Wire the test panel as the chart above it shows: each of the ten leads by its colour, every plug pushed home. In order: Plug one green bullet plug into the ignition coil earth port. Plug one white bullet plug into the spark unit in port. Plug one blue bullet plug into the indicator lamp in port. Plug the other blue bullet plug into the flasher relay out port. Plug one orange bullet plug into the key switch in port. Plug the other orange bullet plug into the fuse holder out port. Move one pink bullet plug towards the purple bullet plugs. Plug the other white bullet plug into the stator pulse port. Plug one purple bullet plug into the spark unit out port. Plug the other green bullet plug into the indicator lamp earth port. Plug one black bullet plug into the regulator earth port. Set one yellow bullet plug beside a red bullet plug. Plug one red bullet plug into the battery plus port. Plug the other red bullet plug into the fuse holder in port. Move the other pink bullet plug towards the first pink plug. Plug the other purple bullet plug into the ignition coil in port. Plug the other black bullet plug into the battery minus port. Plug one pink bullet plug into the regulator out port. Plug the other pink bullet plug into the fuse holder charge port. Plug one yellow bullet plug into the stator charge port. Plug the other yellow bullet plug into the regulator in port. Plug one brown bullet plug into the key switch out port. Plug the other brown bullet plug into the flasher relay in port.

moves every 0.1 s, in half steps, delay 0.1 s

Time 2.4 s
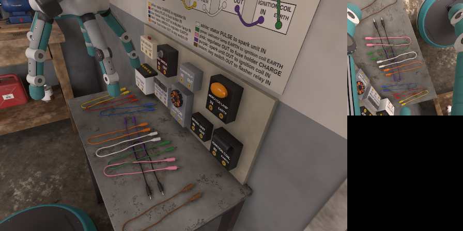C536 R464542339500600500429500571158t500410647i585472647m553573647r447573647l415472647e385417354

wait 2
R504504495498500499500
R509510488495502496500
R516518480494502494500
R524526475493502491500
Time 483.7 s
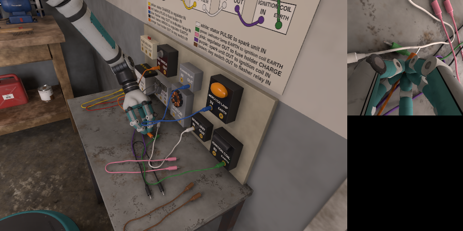C536 R482631405540574446414511451006t500489645i509496645m506508645r495510647l490495646e408505399

hold
Rt500504498
Rt500500501i502500501m501501501r499499500l500502500
Ri501500501m500501501
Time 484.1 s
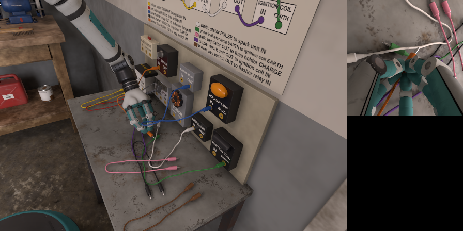C536 R482630405540574446414511451007t500488646i510496646m506508646r494510647l489494647e408504398

Rt500501500r499498499l501503500
Rl502504499
hold
Rr500496497
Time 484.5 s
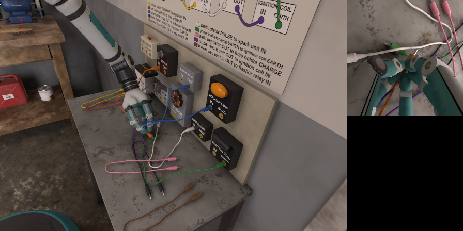C536 R482630405540574446414510451010t500488647i511496647m507510647r493512648l487495648e408504398

Rr500495497l503504498
hold
Rr501494497l504504497
hold
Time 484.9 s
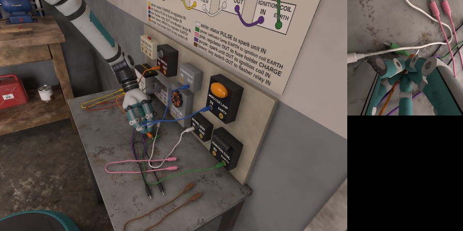C536 R482630405540574446414510451010t500488647i511496647m507510647r493512647l488496648e408504398

R499504497l504504497
R499508497r501493498
R500510500l505505498
R500510500t500499500i502500500m501501500r499495498l502504498
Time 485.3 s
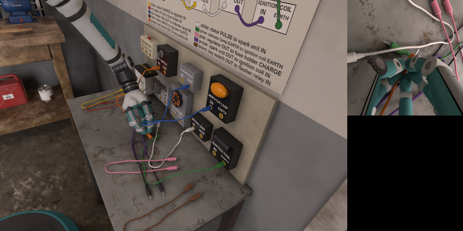C536 R482631405540574446414510451009t500488647i511496647m507510647r493511647l488495647e408504398

R499508497t500495499i505498499m503504499r497498497l498503497
R499504497t500492500i508497499m505506499r494502497l494502497
R501500496r493503498l493502498
R503498497r494503499l494501498
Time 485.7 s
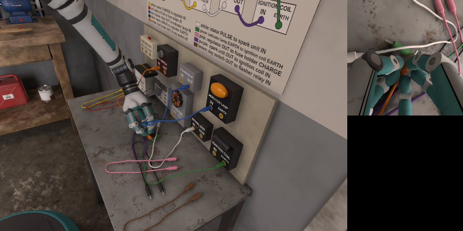C536 R482633405540574446414510451019t500482647i516494646m510514646r490513645l484495645e408506399

R502498494t500499500r496502500l496500500
R502498494m500501500r498502500
Rr499502501l498499501
Rr502501502
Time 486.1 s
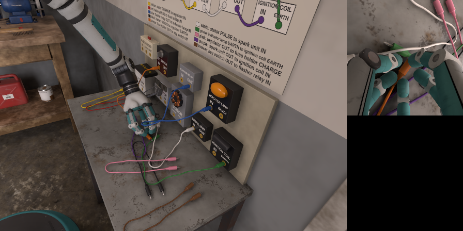C536 R483633404540574446414511451025t500480647i520493646m512516646r485515645l480496645e409506399

Rr503501502l499498501
Rl499498502
Rr502500501
Rr501500500
Rl499499502
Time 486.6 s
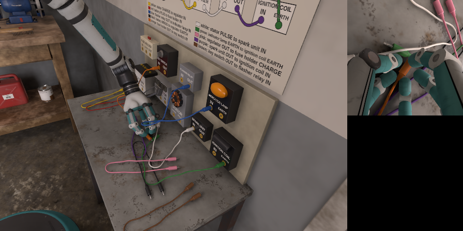C536 R483633404540574446414511451025t500480647i520493646m512516646r488516647l480494646e409506399

R499500496
Rl499499501
Rl499499501
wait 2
Rl498499501
R499500497501502498500
R499502497501502496500
R499502497502502494500
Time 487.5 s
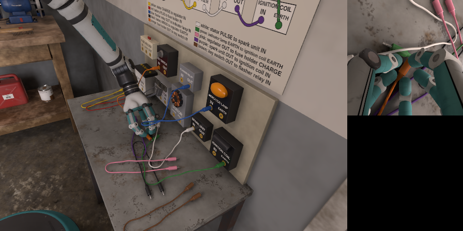C536 R483633404540574446413511451024t500480647i520493646m512516646r488516647l481493647e409506399

R499502496502502494500l497500501
R499504496501504496500r499500500l496500501
R499504496501504496500
R499506497502502494500l495500502
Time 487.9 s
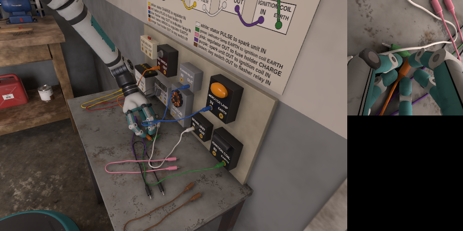C536 R482633404541573446413515453024t500480647i520493646m512516646r489516646l483493646e409506399

Rr498501501
Rr497501501l494500503
Rl493500503
Rr496501501
Rt500501500
R499506496t500504500i497501500m498497500r499497501l500501502
Rt500505500i494502500m497496500r500497501l502502501
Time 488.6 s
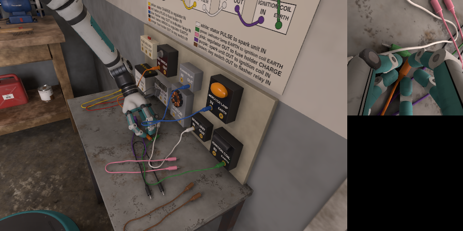C536 R482634404543573447413517454024t500480647i520493646m512516646r490516646l483494645e409506399

R499508496t500505500i496502500r501497501l502502501
R501506496t500505500i495502500m497496500r501496501l503502501
Rt500504500i495502500m497496500r497500501l502502501
Rt500503498i496501498m498497498r499497499l501502499
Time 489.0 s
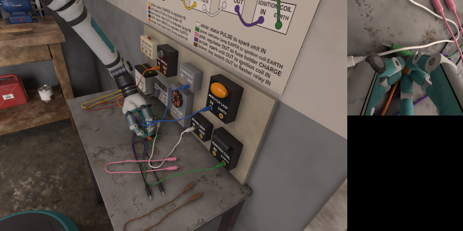C536 R482634404543573446413517454013t500486647i514495647m509512647r494513646l489495646e409507399

Rt500507496i492503495m495493495r503492496l506503496
Ri493502496m495493496
Rm495494497l506503497
Rt500506497i493502496m495494496r503492496l507504496
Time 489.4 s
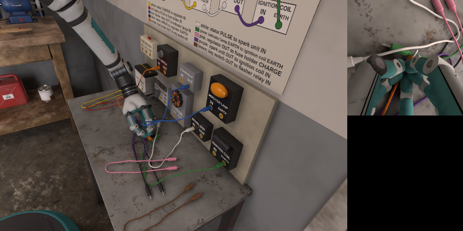C536 R482635404543573446413517454007t500489646i510496645m507509645r495511645l490496645e409507399

Rt500507497i492503496m494493495r504491496l508504496
Rt500508496i491503495m494492494r504490495l509504495
Rr504490494l510504494
Ri491503494m493492494
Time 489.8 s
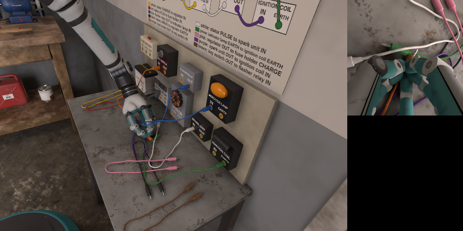C536 R482635404543573446413517454006t500489646i510497645m507508645r495510645l490496645e409507399

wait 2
Rt500507496i492503495m494493495r504491495l509504495
R501498496501502498500t500503497i497501497m497497497r501495497l504502497
R499496496501504496500t500498500i502500501m501502500r498500500l498501500
R499494496503504497500t500492500i508498501m504507501r494505501l492499501
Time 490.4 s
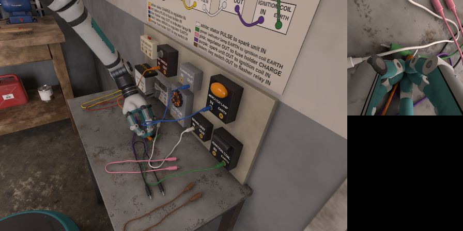C536 R483635404543573446413518455007t500489646i510496645m507508645r495511645l490496645e409507399

R499494496503504497500t500491500i509497501m505508501r492507501l489498501
R500494494502504494500t500493501i508498501r492507502l490498501
R500496494502504494500r493507502
R499496496
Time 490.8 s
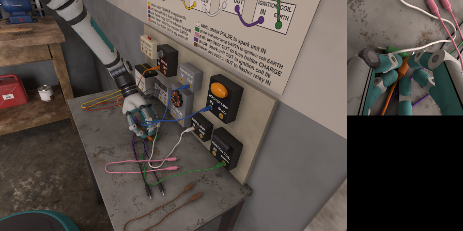C536 R483633403544572446412522458023t500480646i519494646m512516646r489515645l481494646e409506399

R499496496501502498500r495506502l496499501
R499498496501502496500l497499501
Rr496505502
Rr497504503l499500501
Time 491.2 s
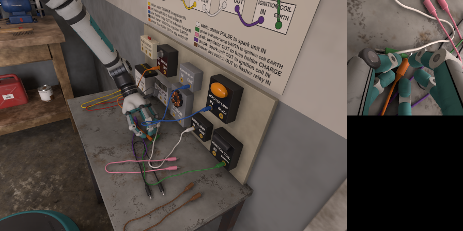C536 R483633402544572446412524460027t500479647i520494646m512517646r487517645l478493646e408505398

R499500497l500500501
Rl501500501
hold
Rl502500499
R499504497
R500506500
Rr497504503
R501506498
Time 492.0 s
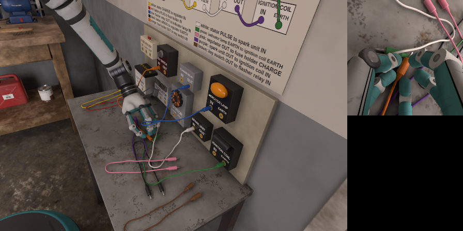C536 R483633403544572446412524460026t500479647i520494646m512517646r488517646l480493646e408505399

hold
R501506496
Rr494504503l499501501
Rr493504503
Rr492504503
Rl498501501
R502506494t500504499i498501500m499498500r497498501l501502500
R500508494t500506499i494502500m497496500r500496500l504502500
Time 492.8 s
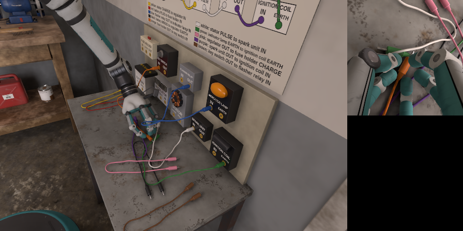C536 R483633403544572446412524460025t500479647i520494646m512517646r490517646l481493646e409506399

R500510494i496501500r501496500
Rt500505500i495501500m497496500r500497501l503502501
Rt500504500i495501500m497496500r499497501l502502501
R501504496t500504500m497496500r499497501l497500501
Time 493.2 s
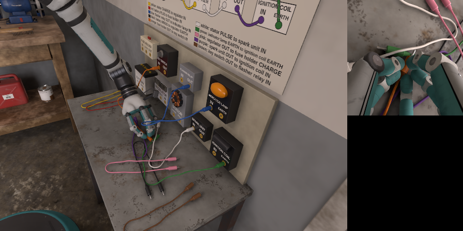C536 R483634403544572446412524460013t500486646i515495647m509513647r494512645l487494646e409506399

Rt500502499i496501498m497497498r499497500l502502499
Rt500506497i492503495m494493495r502493497l507504496
Rt500509495i488504493m492490492r505490494l512506494
hold
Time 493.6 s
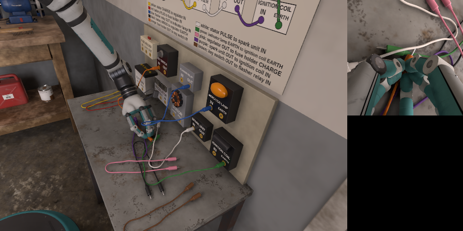C536 R483635403544572446412524460007t500489646i510497645m508509646r495510645l489495645e409507399

hold
hold
hold
hold
Rt500499501i502500502m499500501r496501502l499501501
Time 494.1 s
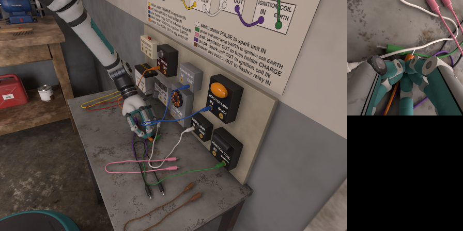C536 R483635403544572446412524460006t500490645i509497645m507509645r496510645l490495645e409507399

Rt500501500i499500500m498499499r499498500l502502499
Rt500505497i493502496m495494496r502494497l507504496
Rt500509495i488504493m492490493r505490494l511505493
Rt500500501i500500501m499500501r497499502l500502501
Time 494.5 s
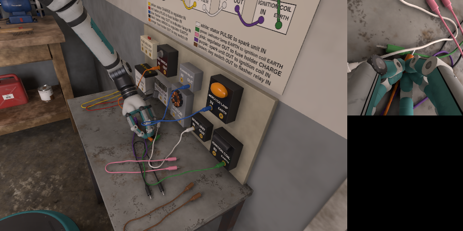C536 R483635403544572446412524460007t500489646i510497646m508509646r496510645l490495646e409507399

R499498497t500500501m499500501
Rr496499502l499502501
R498498499t500501499m498499499l500503500
R496498501r496499501
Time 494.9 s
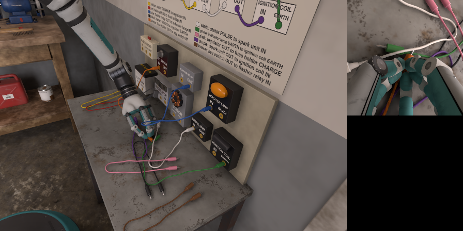C536 R483634403544572446412524460009t500488648i511496647m509510648r495510647l488495647e409506399

R494496504l501504499
R494494506r496498500
R491492507l502504498
R492490505l503503498
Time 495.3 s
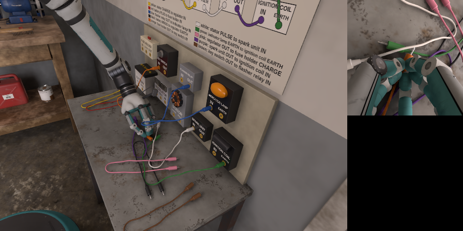C536 R481633404544572446412524460009t500488647i511496647m508510647r492510648l488496648e408506399

R497486503l503503498
R498486499r499497498
R498488499r500497498
R501490498r500496498l504503497
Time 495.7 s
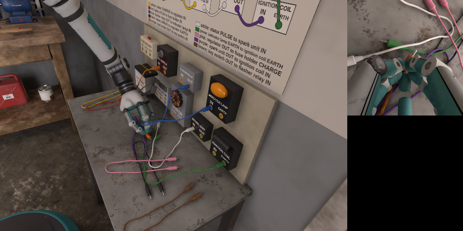C536 R481631405544572446412524460010t500488647i511496647m507510647r491511648l488496647e407504399

Rr501496498
hold
Rr501495498
Rr501495498l504504498
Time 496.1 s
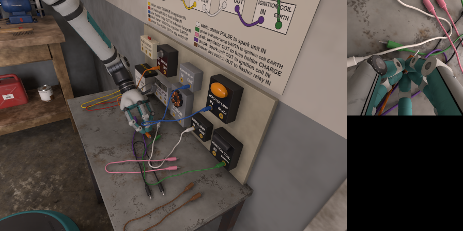C536 R481630405544572446412524459010t500488647i511496647m507510647r492511647l489496647e407503399

R500500500r502495498
R503502503
R504504506r502494498
R504506506
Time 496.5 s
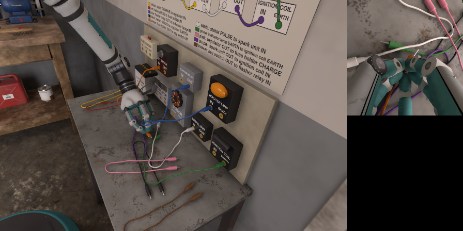C536 R481631406544572446412524460009t500488647i511496647m507510647r493510647l489496647e407504399

R502506505r502494497
R501508503
R500506500t500498500i503499500m501501500r500497497l501503498
Rt500495499i506498499m503504499r497500497l497502497
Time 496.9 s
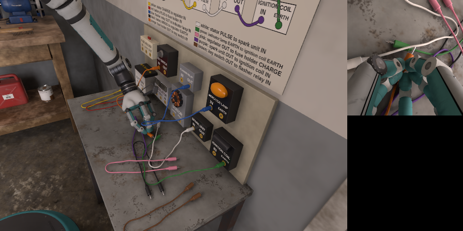C536 R482633407544572446412524460009t500487647i511496647m508510647r493510647l489496647e407506400

R501498498502502501500t500499499i502499499m501501499r498498497l500503497
R502496494503502503500t500496500i504499500m502503500r496501498l496502498
R503496492505502504500t500494500i506498500m503505500r494504499l493500499
R503496491507502505500t500491500i509497500m505508500r492508499l488498499
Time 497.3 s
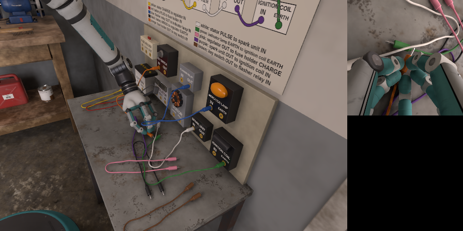C536 R482633406543573447411523461016t500483646i515495646m510513647r491512645l486496645e408506400

R506494489506502506500t500490500i511497500m507509500r490512500l485496500
R507492488506502506500t500492500m506507500r495510502l490495502
R507492488508502507500l496496502
R504494489508502507500i502499500r501502502l500498502
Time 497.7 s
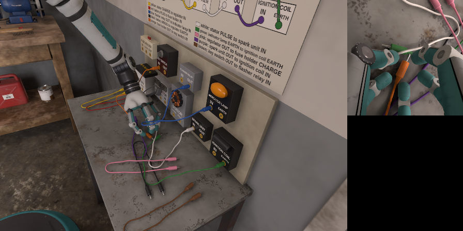C536 R483632404538577450409521463040t500472646i526492646m516522646r482523645l472492645e409504397

R504494489508502507500
R506492489506502506500
R506492489506502506500
R504494489509502505500
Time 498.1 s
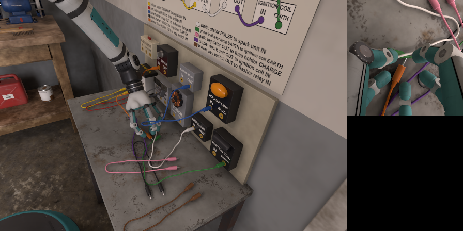C536 R485631403534582454408518466042t500471646i527491646m517523646r483524646l472491647e410502394

R504494489509502505500
R502494490504502506500
R502496494503502503500
hold
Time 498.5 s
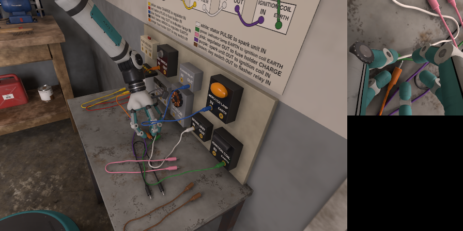C536 R485630401530585457407516468042t500471646i527491646m517523646r483523646l472491647e410500391

R499498497502500501500
hold
hold
Rm500501500
R500498500500498500500t500501500i499500500m499499500r501499500l502500500
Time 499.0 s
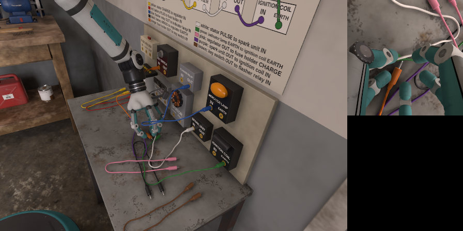C536 R485630401529586458407516468042t500471646i527491646m517523646r483523646l472491647e410500390

R502500501501494498500t500504499i494502498m496495498r504495498l506502498
R501502503501490498500t500501500i499500500m499499500r501499500l501500500
R501502503501490498500t500501499i498501499m498498499r501498499l503501499
R501502503501492496500t500499501i502499501m501502501r499501501l498499501
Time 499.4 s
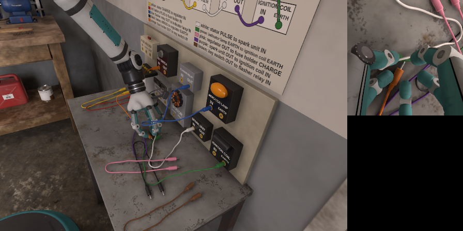C536 R486631401532586460408517463036t500473646i524492646m515521646r485521646l476492646e410499390

R500504500r499501501
R499504497
R499506497
R499506497
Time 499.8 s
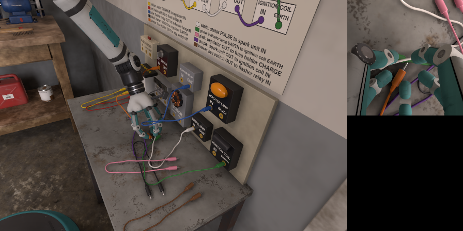C536 R486632402534585461410518461039t500472647i526491646m516522646r484522647l474491646e410499390

R499504497
R500502500
R500504500
R499504497
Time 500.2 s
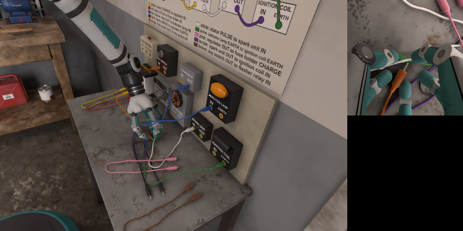C536 R486633402534585461410518461039t500472647i526491646m516522646r485522647l474491647e411500391

R499504497
Rr498501500
Rl499501500
Rr497501501
hold
Rt500501500r496501502l498501501
Rt500504500i497501500m498497500r500498501l502501501
Rt500505500i496502501m496495501r501497501l503502501
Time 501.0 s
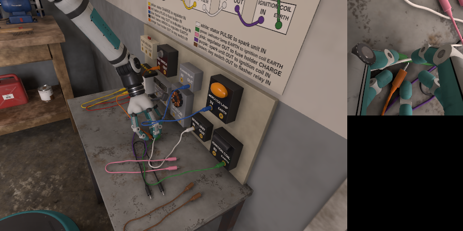C536 R486633402534586461410518461038t500473647i526491646m516522646r486522646l475491646e411501391

R501504498500500500500t500505500i496502500m497496500r501496501l504502500
Rt500505500i495502500m497496500r502496500l505502500
Rt500505500i494502500m497496500r502496500l505502500
Rt500502499i497501499m498497499r500497499l502501499
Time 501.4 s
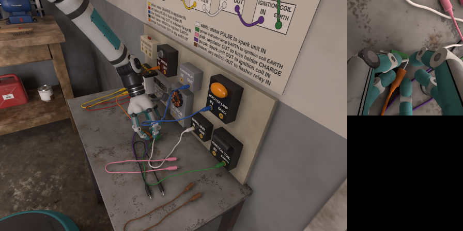C536 R486634402534586461410518461026t500480647i521493647m513517647r489518646l480493647e411501391

Rt500506497i492502496m495493496r504493497l507503496
Rt500508496i488504494m492489494r506489495l512504494
R499498497t500508496m493490494r506489494l511505494
Rt500504498m496494496
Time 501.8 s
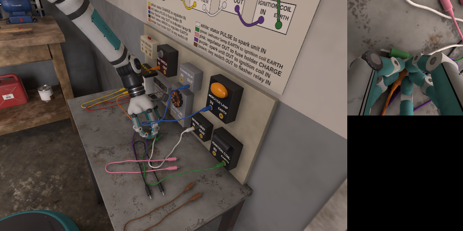C536 R486634402534586461410518461011t500487644i511496643m506509643r494514645l487492644e411501391

Rt500494503i507498504m505506504r495501502l495502503
Rr494501503l494502504
Rr494500503l494503504
Rr496499501
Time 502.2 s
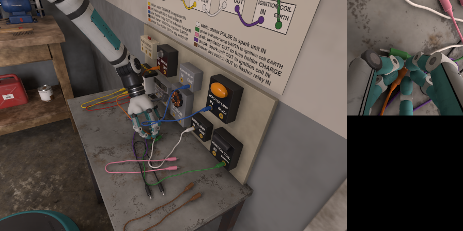C536 R486634402534586461410518461019t500483646i516495646m510513646r490516647l483493647e411501391

Rl498503500
Rr497498500l498504500
hold
hold
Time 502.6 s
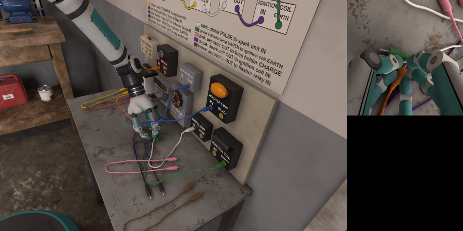C536 R486634402534586461410518461021t500482646i517494647m511514646r489516647l482493648e411501391

Rt500503500i497501500m498498500r499498499l501502499
Rt500501499i498501499m498498499r501496498l504502498
Rt500504498i493502497m496494497r505492496l509504496
Rt500507496i489504494m494491494r507488494l513506493
Rt500507497i490503494m494492494r507488493l513506493
hold
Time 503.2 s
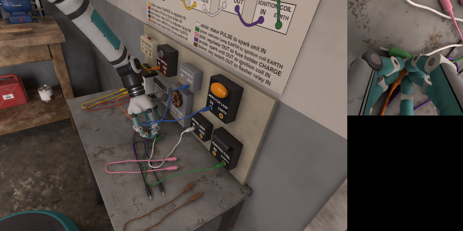C536 R486634402534586461410518461011t500486644i511496644m507509644r494514645l487493646e411501391

Rr503490495
Rm497495497
hold
hold
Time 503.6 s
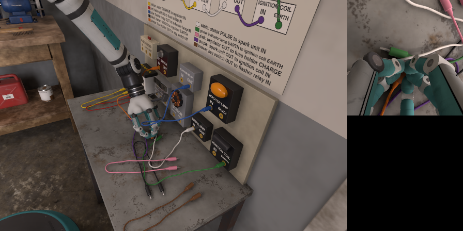C536 R486634402534586461410518461008t500488644i509496643m506508643r495514645l489493645e411501391

hold
Rr503489494
hold
Rl508506495
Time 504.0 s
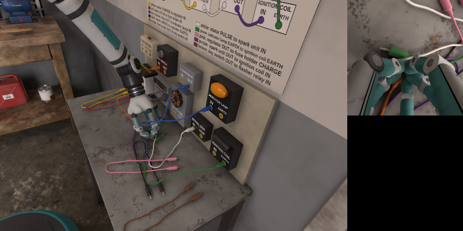C536 R486634402534586461410518461008t500488644i509496643m505507643r494513645l489493645e411501391

hold
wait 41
R496496505
R490494509
R485488512499498502500
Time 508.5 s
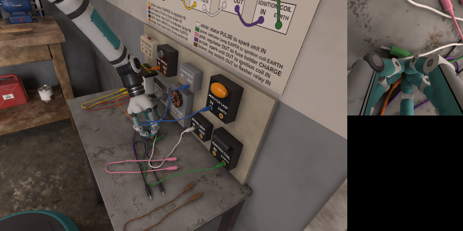C536 R486634403534586461410518461008t500488644i509496643m505507643r495513645l489493645e411501391

R483480513499496504500
R483474511499496502500
R482470508499494502500
R481472506497494501500
